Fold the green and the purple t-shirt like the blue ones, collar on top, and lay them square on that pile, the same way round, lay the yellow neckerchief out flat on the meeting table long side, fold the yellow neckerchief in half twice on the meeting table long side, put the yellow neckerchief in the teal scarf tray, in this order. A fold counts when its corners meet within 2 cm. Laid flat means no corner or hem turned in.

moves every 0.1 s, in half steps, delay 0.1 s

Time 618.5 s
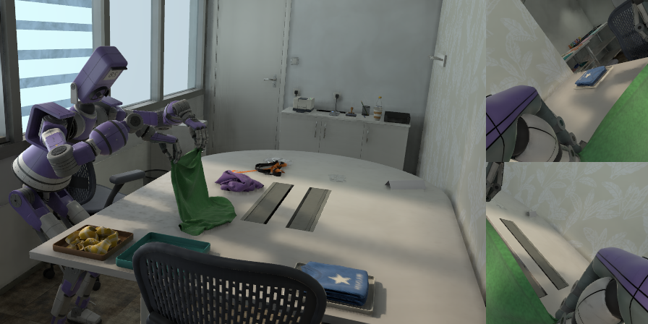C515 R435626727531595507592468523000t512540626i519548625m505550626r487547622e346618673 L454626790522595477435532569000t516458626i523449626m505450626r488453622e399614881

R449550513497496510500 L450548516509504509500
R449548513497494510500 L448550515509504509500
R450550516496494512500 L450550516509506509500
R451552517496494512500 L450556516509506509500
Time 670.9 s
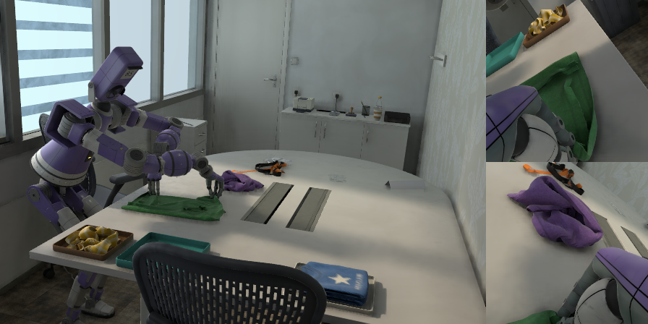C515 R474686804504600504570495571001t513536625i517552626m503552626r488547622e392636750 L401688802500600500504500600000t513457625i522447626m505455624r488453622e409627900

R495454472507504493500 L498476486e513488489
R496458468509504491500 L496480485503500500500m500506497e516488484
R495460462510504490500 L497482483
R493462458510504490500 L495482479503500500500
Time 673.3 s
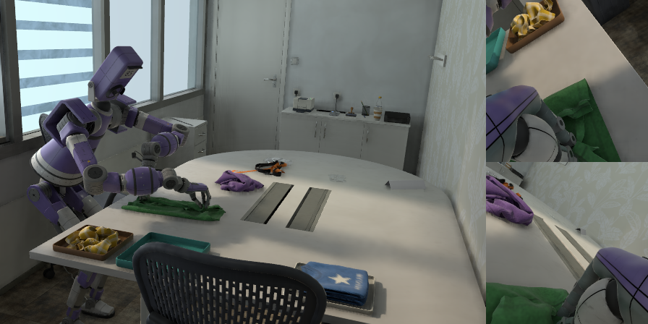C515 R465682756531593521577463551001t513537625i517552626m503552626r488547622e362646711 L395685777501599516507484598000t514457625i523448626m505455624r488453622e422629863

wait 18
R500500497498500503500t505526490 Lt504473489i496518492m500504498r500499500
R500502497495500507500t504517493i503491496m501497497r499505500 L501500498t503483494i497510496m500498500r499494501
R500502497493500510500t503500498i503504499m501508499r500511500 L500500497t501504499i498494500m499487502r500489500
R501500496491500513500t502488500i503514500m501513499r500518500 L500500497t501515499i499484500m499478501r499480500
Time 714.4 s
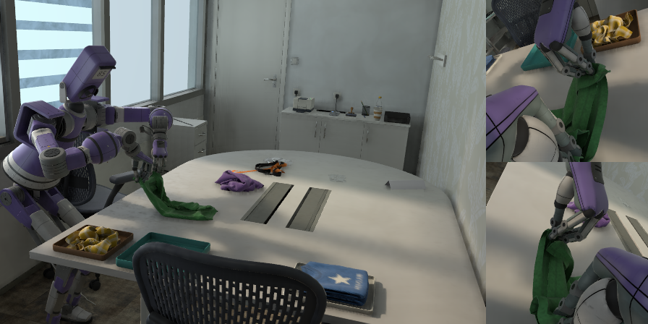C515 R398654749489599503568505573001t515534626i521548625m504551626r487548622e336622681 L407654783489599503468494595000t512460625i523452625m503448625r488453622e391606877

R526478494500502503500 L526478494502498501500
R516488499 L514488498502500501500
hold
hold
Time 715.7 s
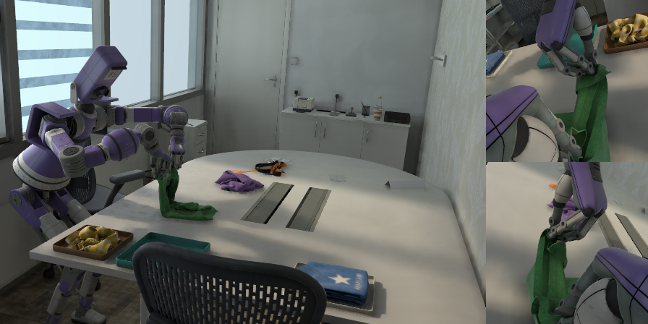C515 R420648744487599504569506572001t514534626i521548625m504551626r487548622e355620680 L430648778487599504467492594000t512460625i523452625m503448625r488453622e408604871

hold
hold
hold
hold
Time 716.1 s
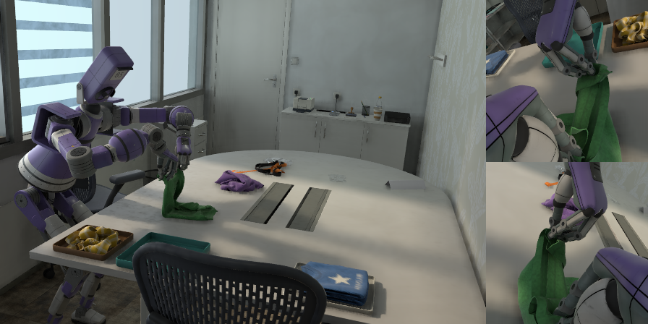C515 R424647743487599504569506572001t514534626i521548625m504551626r487548622e360620679 L434647777487599504467492594000t512460625i523452625m503448625r488453622e413604869

hold
hold
R500498500 L500498500
R512492496501502506500 L514492498502498504500
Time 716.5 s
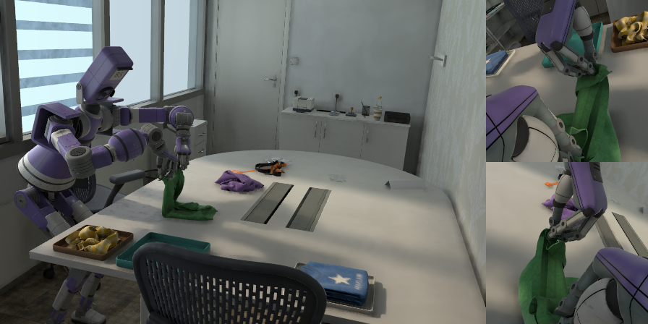C515 R424648743487599504569506572001t514534626i521548625m504551626r487548622e359620679 L434647777487599504467492594000t512460625i523452625m503448625r488453622e412604870

R527484492501504508500 L531488495503496510500
R544486490502506511500 L544490490503494510500
R554494487502506511500 L552496488503494510500
R558510487501504508500 L558510487503494510500
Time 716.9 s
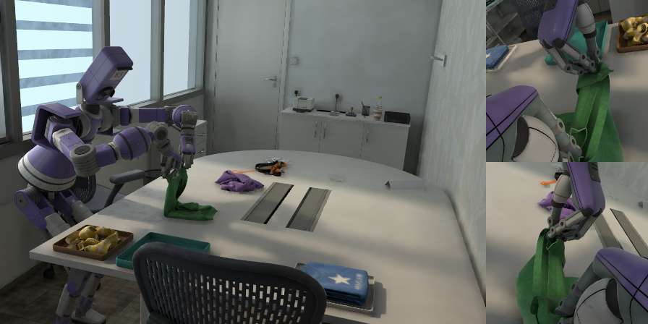C515 R428645742483598505570509571001t514534626i521548625m504551626r487548622e364618682 L438646776482598505466489593000t512460625i523452625m503448625r488453622e415604865

R557524489501504508500 L558524487504496508500
R554534489500504507500 L556534486504496505500
R551536490499504504500 L554538487502496504500
R551538490499504504500 L551540490502496504500e511512456
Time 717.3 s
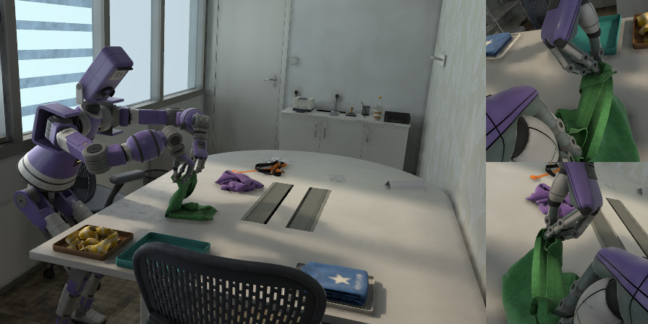C515 R442649739475596507572514568001t514534626i521548625m504551626r487548622e372618689 L452650773475596507463483591000t512460625i523452625m503448625r488453622e418606855

R550542491499504504500 L547542492502496504500e508510457
R546544494500504503500 L542544493
R542544493499504502500 L540546492502498501500
R532540493499504502500 L532542493502496501500
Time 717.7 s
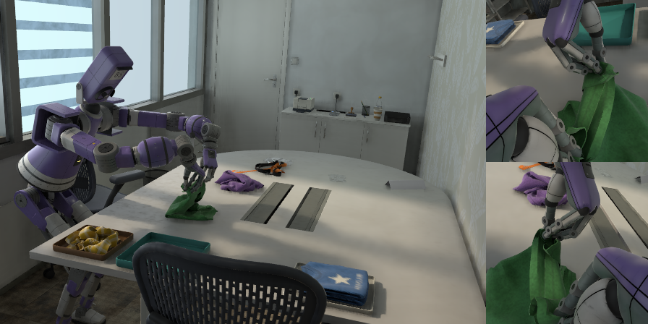C515 R452658737471595509573516566001t514534626i521548625m504551626r487548622e379619699 L462659771471595508461481590000t512460625i523452625m503448625r488453622e420609845

R521530495 L521532495502496501500
R510518497 L511516498t506472489
L504504498501500498500
hold
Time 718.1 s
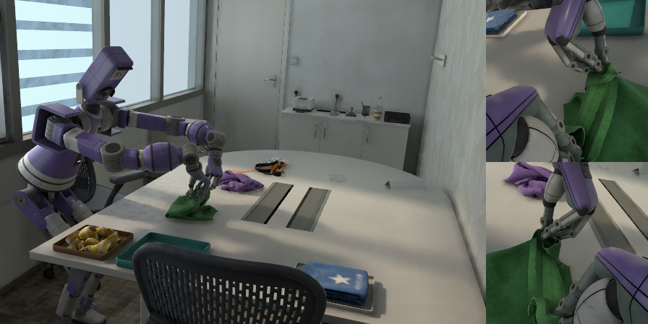C515 R457665736470595509574517565001t514534626i521548625m504551626r487548622e383620705 L467666770469595508460479589000t512460625i523452625m503448625r488453622e420613839

R500500500 L500500500
hold
hold
R504514498500502503500 L506514499502498501500
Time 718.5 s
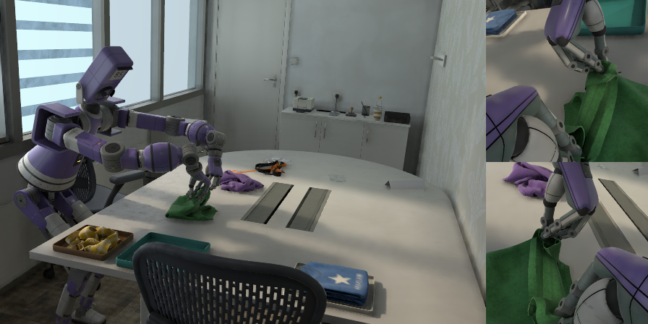C515 R457665736470595509574517565001t514534626i521548625m504551626r487548622e383620704 L467666770470595509460479589000t512460625i523452625m503448625r488453622e420613839

R510528497499504504500 L508528499502496504500
R511536498499504504500 L510534497502496504500
R510532500499504504500 L510530497502496504500
R506518499 L506520499
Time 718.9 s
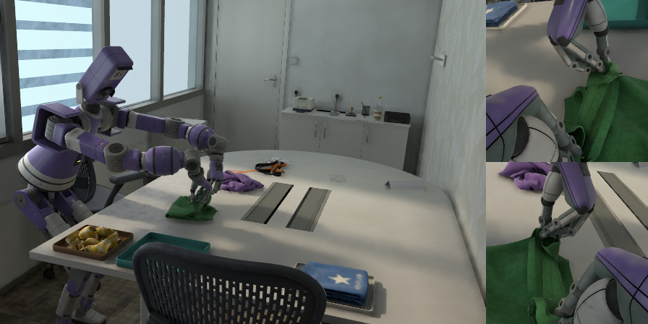C515 R459670735468594509575519563001t514534626i521548625m504551626r487548622e384621708 L469671770468594509458477588000t512460625i523452625m503448625r488453622e420615835

hold
R500500500
hold
hold
R503502500i498487494 L503502500
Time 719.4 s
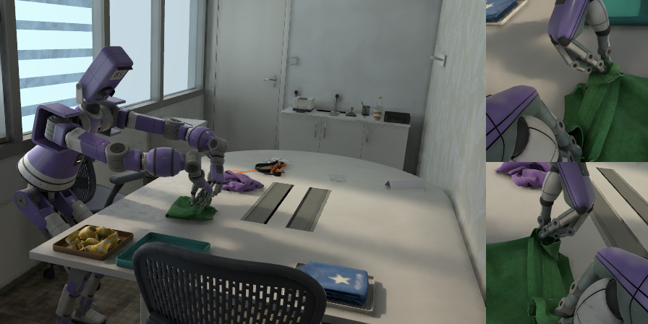C515 R459672735467594509575520562001t514534626i521548625m504551626r487548622e385621710 L469673769467594509458476587000t512460625i523452625m503448625r488453622e420616833

R506504499t502520493i499495498m501498498r500506501 L506504499t505483494i498504498m501500499r499494501
R512508496498504496500t501502497i500512501m500512499r499515501 L511508498501496496500t504503498i499488501m501488500r499486501
R519510494495508494500t501488499i500522501m500516500r499522500 L518510496501492491500t503518499i499480500m501483499r499477500
R526514494494508491500t501484499i499521499m500518499r501516500 L525512493501492488500t504522500i499479501m500483500r501483500
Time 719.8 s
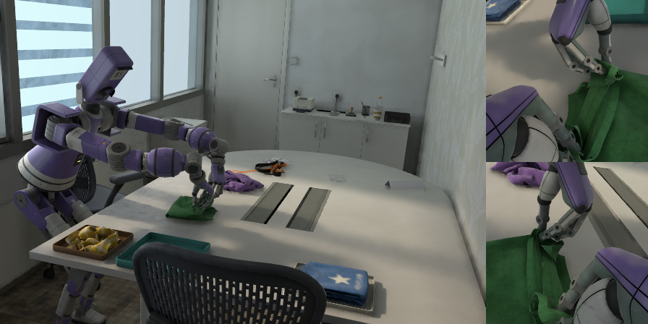C515 R461674734469595509577520561006t515536624i521556626m504558625r487558623e386621712 L471674769469595509455477586002t513460624i522445626m504441625r487443623e420616832

R535514495494508488500t500486500m500512500r501510499 L533512491499492487500t501517500i499485499r501491499
R539510493495510487500t500495500i500505499m500506500r501505499 L538510495498492486500t500506500i499494499r501495499
R537504492495508487500 L536506494498492486500m500499500
R523502495496504492500 L522502496
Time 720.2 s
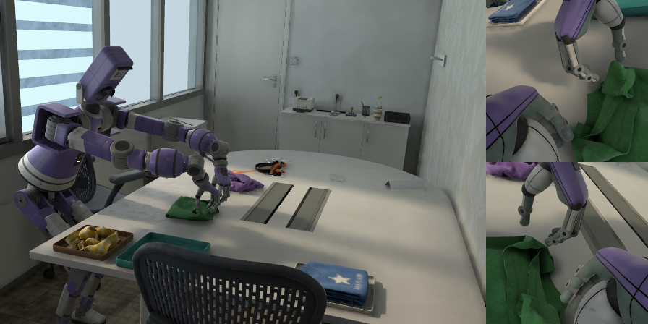C515 R469676733478597507582515554038t515520624i521573625m504573625r488572622e388620717 L479677767477597506448482584038t515480624i521427625m504427625r488428622e420617829

L507500497500498497500
hold
hold
hold
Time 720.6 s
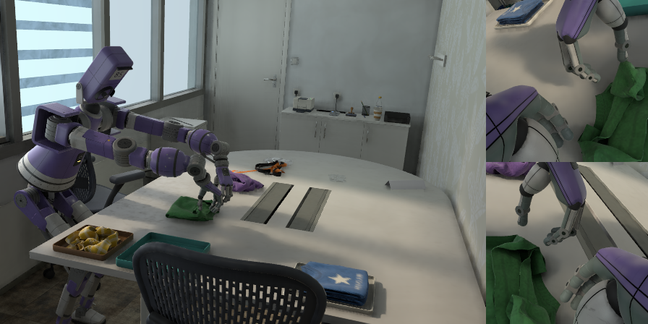C515 R471676733480598506583514554038t515520624i521573625m504573625r488573622e390618720 L481677767480598506446484583037t515480624i521427625m504427625r488427622e420617827

hold
R501478498497512498500 L503478500501488496500
R504456498495524494500e473502424 L506456499501476491500e507466542
R501446498493528493500 L504446501503472490500
R502450501493526493500 L502452501503474490500
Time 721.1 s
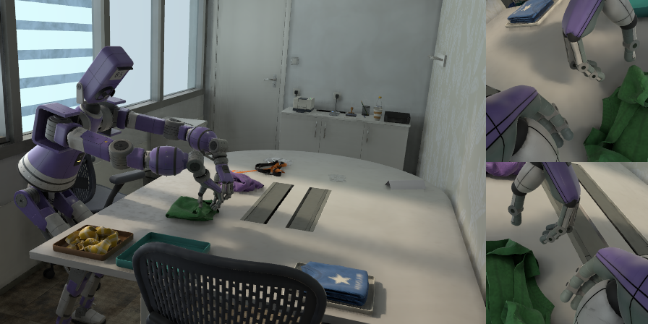C515 R472672732482598505588513546038t515521624i521573625m504573625r488573622e387619712 L482672767482598505439485578037t515480624i521427625m504427625r488427622e420614832

R503470502496516495500 L502470501
L500492500498496499500
R500500500 L501500498
hold
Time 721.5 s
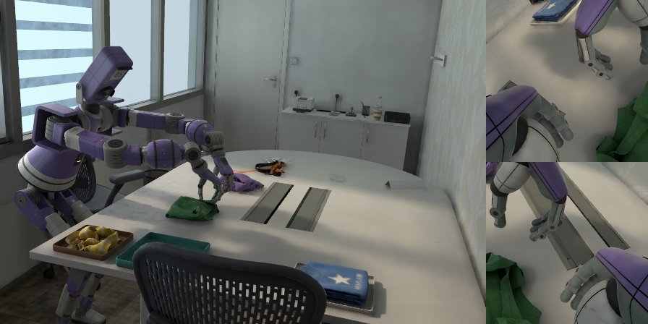C515 R472665732486599504593512534038t515521624i521573625m504573625r488573622e384617706 L482666767487599504429488570037t515480624i521427625m504427625r488427622e421609836

hold
hold
hold
R488500504500502493500t500504500i500498500m500497500r500497500 L486500502499498494500t500496500i500502500m500503500r500503500
R471502509500506486500t500509500i500492500m500491500r500491500 L468498504494496488500t500491500i500508500m500509500r500509500
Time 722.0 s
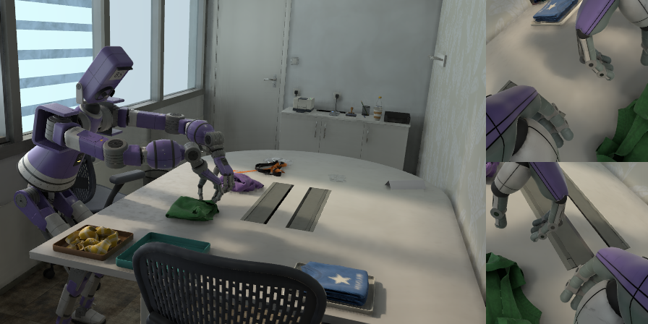C515 R472665732486599504593512534038t515521624i521573625m504573625r488573622e384617706 L482666767486599503429488570037t515480624i521427625m504427625r488427622e421609836

R458502512503508478500t500512500i500490500m500488500r500488500 L450498504488494482500t500488500i500510500m500512500r500512500
R451504514504508473500t500510500i500489500m500493500r500493500 L441502504485494477500t500490500i500511500m500510500r500507500
R451504514504508471500t500504500i500496500m500494500r500495500 L442506503483494476500t500496500i500504500r500505500
R452506515505508472500t500503500i500496500m500497500 L444508500485494477500t500497500i500504500e485512553
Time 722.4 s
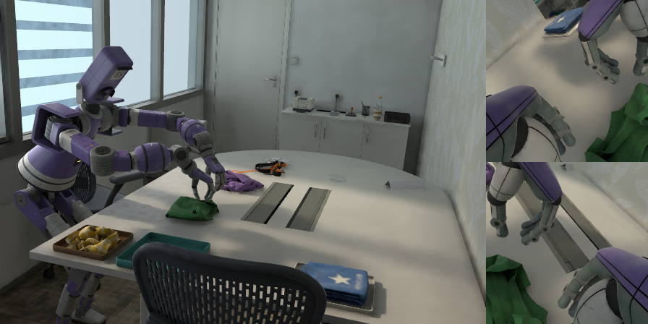C515 R466665734499600505595499530018t515531624i521564625m504563626r488563622e373622692 L475665767497600497426500567018t515470624i521436625m504437625r488437622e419609851

R458512514505508472500t500504498m500498499 L448510497485494477500t500495498i500502499m500502499e483522544
R464514513504510473500t500501500i500499500m500499500 L453508496483492476500t500499500i500501500m500501500e482534539
R468518514504508473500t500504499i500498499m500498499 L459514496483492476500t500496499i500502500m500501500e482548529
R475524512504506473500t501510497i499495498m500496499 L465520495485494480500t501490497i500505499m500503499
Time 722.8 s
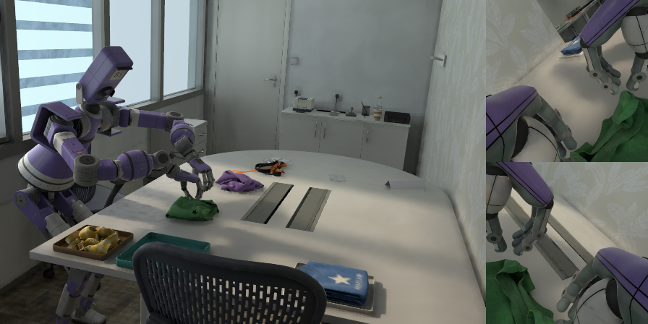C515 R456668738524597507594475522008t516536623i521559625m504559625r488560622e361630684 L462667767519597484425525561007t515464624i521441625m504442625r488440622e415614862

R478540507503506478500t500499500i500500501m500501500e460550498 L470534494486494482500t499500500i501500500m500500499
R482556504504506481500t499495502e462552505 L474550492489494485500t499505502i500498501m500498501
R488560504503504485500 L480552491492496487500m500498501
R493550503503502490500 L486544492493498490500t500503501
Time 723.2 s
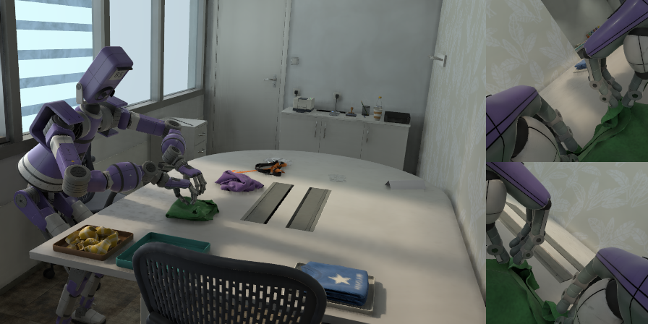C515 R452674740539592508590460517004t516539623i521558625m504558625r488560622e352641683 L456672765532592475427540555003t515460623i521443625m504443624r488440622e411626865

R499528502500502493500 L493526495
hold
hold
hold
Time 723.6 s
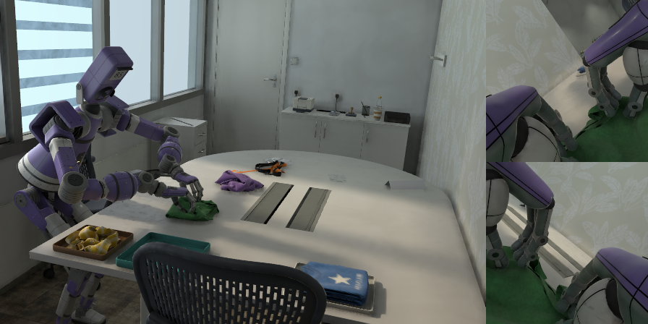C515 R451682740546588508587453515010t515534625i521559626m504559625r488560622e349647685 L454680764537588472429547552009t515465625i521441626m504441625r488440622e409633864

hold
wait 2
R508500499 L509500501
R517500497 L519500501
R526500494 L528500498
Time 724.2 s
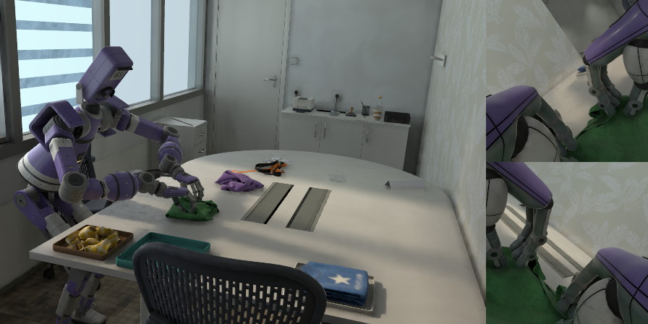C515 R452682740546588508587453515010t515534625i521559626m504559625r488560622e349647685 L455680764537588472429547552009t515465625i521441626m504441625r488440622e409633864

R531500490 L534502497
R534500490 L537502497
R533500491 L535502495e509492487
R535500493 L535502495e510490485
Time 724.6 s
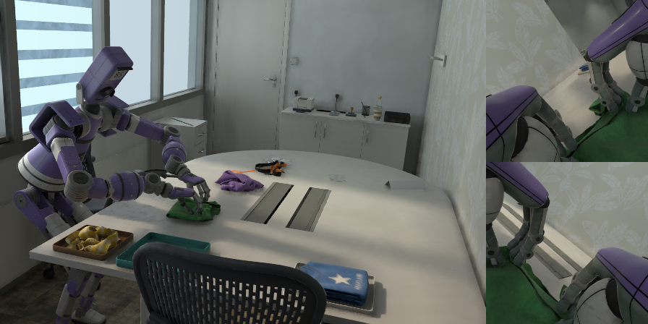C515 R459682738546588508587453515010t515534625i521559626m504559625r488560622e353646687 L463680763537589472429546552009t515465625i521441626m504441625r488440622e410632862

R535500493 L536502498
R533500494 L536502498
R535500493 L537502497
R533500491 L535504495
